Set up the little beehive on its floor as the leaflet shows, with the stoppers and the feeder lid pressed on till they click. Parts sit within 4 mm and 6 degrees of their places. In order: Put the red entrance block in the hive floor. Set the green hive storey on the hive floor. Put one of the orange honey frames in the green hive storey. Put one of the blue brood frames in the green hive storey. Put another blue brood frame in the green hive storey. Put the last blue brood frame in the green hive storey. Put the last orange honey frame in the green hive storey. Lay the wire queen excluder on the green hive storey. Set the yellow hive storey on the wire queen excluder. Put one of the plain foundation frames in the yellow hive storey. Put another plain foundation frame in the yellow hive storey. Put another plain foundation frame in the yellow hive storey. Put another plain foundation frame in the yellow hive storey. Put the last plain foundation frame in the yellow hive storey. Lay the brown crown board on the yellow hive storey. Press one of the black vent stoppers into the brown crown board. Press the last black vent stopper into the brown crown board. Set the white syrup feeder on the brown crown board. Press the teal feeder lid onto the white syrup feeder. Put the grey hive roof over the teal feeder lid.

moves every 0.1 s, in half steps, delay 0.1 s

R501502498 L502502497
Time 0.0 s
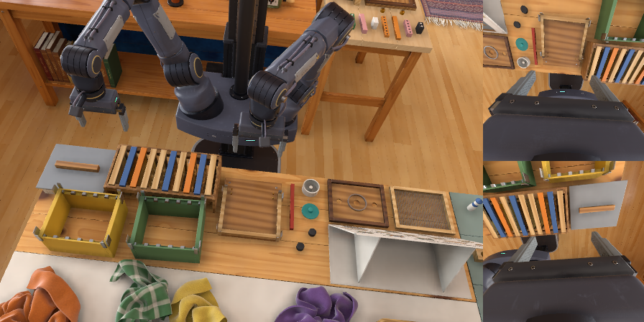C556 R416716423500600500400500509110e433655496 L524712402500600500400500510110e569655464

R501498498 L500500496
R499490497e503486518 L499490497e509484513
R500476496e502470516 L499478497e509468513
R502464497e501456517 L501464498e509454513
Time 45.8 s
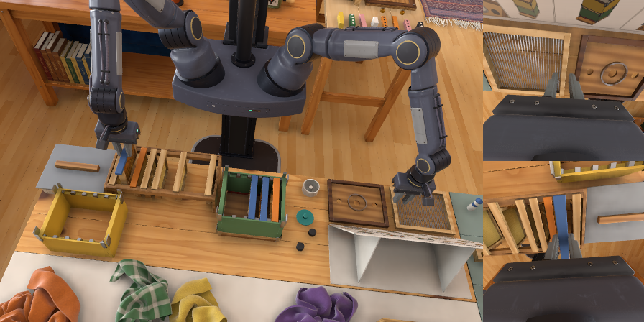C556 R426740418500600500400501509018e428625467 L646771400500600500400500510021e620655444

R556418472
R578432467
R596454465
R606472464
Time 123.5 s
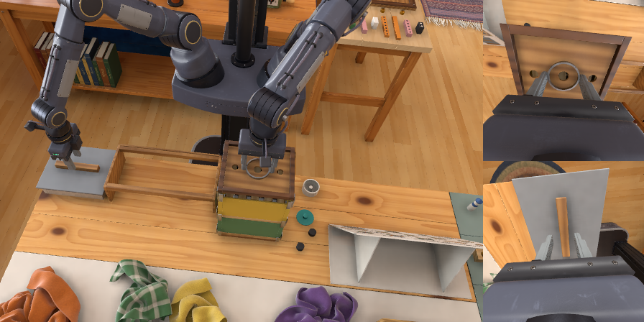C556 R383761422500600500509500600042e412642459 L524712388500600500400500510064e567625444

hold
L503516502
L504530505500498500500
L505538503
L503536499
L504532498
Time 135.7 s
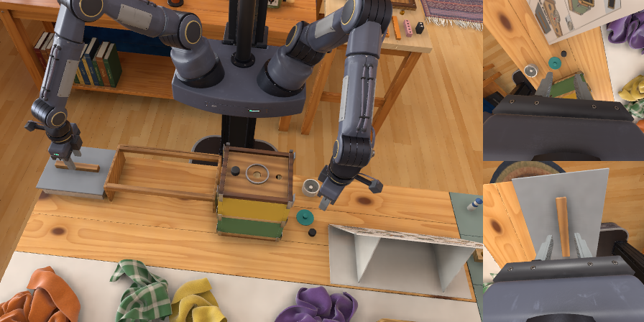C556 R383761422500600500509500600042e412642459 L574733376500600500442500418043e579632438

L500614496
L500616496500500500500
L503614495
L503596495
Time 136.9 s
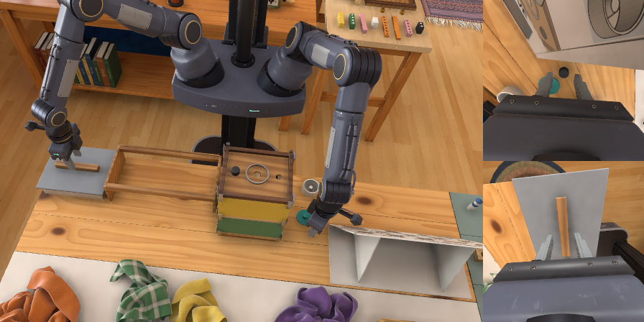C556 R383761422500600500509500600042e412642459 L575774375500600500442500418043e578653420

L499540497
L500524496
hold
L499504497
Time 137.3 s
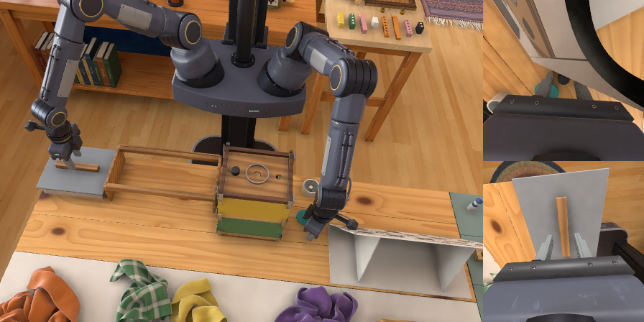C556 R383761422500600500509500600042e412642459 L574780375500600501442501418043e577659417

L501504498500500500471
hold
hold
hold
hold
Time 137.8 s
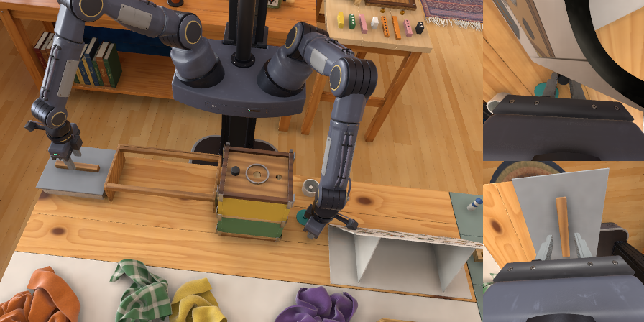C556 R383761422500600500509500600042e412642459 L574780375501600500442501418023e577659417

hold
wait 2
L502474497
L502444497
L500414496e512428541
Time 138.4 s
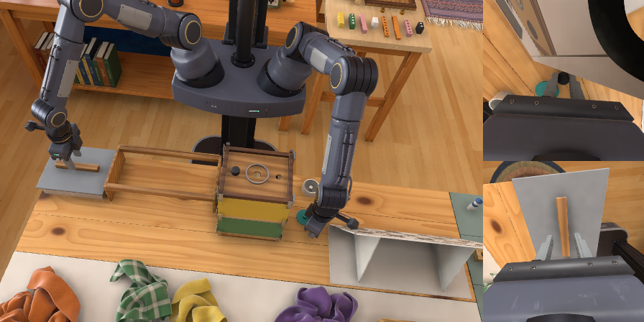C556 R383761422500600500509500600042e412642459 L575777375501600500442500418023e577658418

L498406496
L496396495
L495394497
L491392499
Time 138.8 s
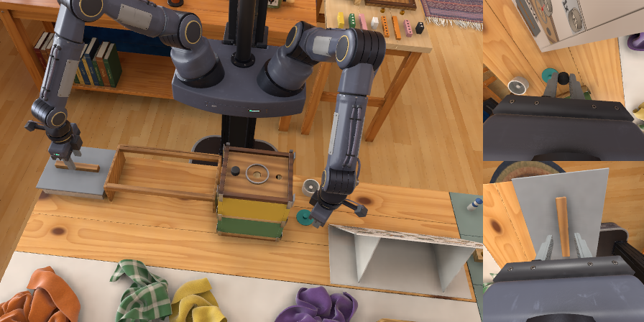C556 R383761422500600500509500600042e412642459 L574756375501600500442500418023e578645426

L484392502
L474394507502498501500
L465396513500494500500
L454408520500488500500
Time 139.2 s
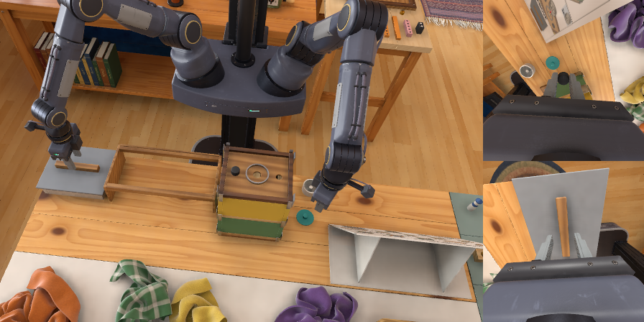C556 R383761422500600500509500600042e412642459 L569731377500600500444500417023e576630439

L442414524500484500500
L433426526502482501500
L426432526502482501500
L422442526502478501500
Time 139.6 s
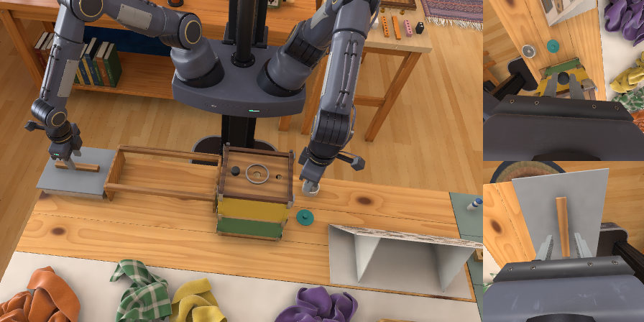C556 R383761422500600500509500600042e412642459 L557716382500600500453500412023e573624446

L423456524502478501500
L432490521500484500500
L449522517500492500500
L470544509
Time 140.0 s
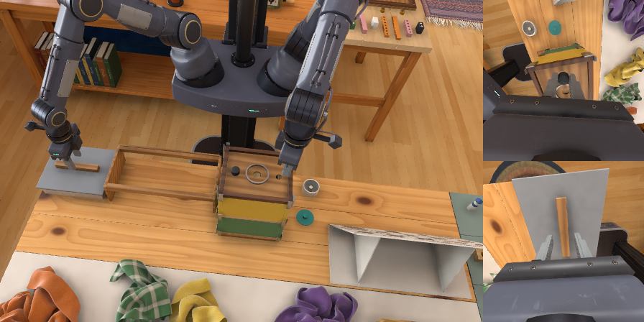C556 R383761422500600500509500600042e412642459 L542709387500600500465500407023e568620451

L489546502
L498534499
hold
hold
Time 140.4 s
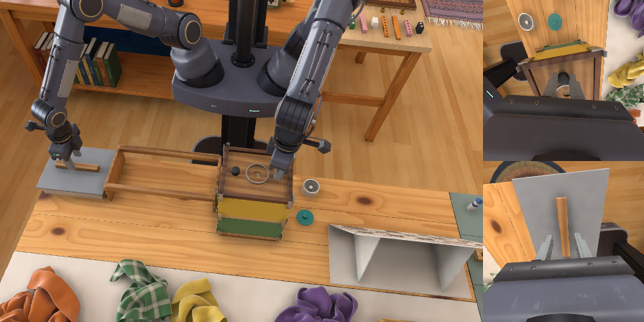C556 R383761422500600500509500600042e412642459 L539716388500600500465500406023e565621449

hold
L503510499
L503516499502498501500
L504520498
L504518498
